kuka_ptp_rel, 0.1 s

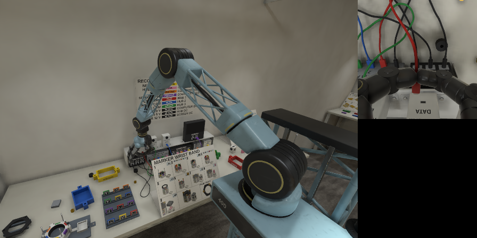R joints 75 56 -1 90 -12 25 -60, 227 -753 941, -5 -17 -98, 99 -10 -4, 0, tips 0 -13 158, 30 95 176, 0 8 161, -30 94 176. Torso joints 692. Base. Camera 500 222 1636, -44 -81 -39, -88 46 5

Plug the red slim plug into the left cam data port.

PTP_REL {A1 0.33, A2 0.81, A3 0.52, A4 -1.61, A5 -0.40, A6 1.00, A7 -1.14}
